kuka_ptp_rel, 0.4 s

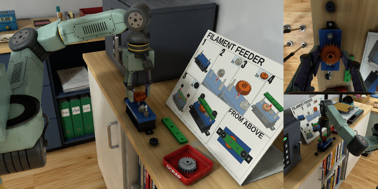R joints -88 108 66 112 64 104 56, 581 187 958, 0 0 -100, 100 6 0, 49. Torso joints 557. Base. Camera 340 -564 1405, 27 82 -50, 95 -32 0

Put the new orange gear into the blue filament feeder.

PTP_REL {A1 0.03, A2 -0.60, A3 0.77, A4 0.66, A5 0.72, A6 -0.61, A7 -0.19}
GRIP(41.9)
